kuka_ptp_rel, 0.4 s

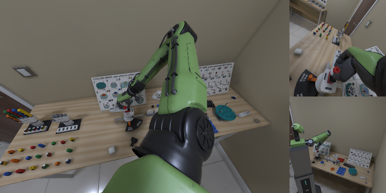R joints -49 113 117 -5 92, 409 -311 193, -3 6 -100, 86 50 0, 21, tips 14 27 124, 24 62 125, 6 64 125, -10 40 59. Torso joints 806. Base. Head -58 50. Camera 91 -65 757, 34 -54 -77, -85 -53 0

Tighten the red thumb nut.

PTP_REL {A1 0.02, A2 0.00, A3 0.07, A4 -0.08, A5 -0.01}
GRIP(31.0)
SET_thumb({thumb_x 0.9, thumb_y -3.4, thumb_z 0.1})
SET_index({index_x 0.1, index_y 5.1, index_z 0.0})
SET_middle({middle_x 0.0, middle_y 3.7, middle_z 0.0})
SET_ring({ring_x 0.0, ring_y -0.1, ring_z 5.2})
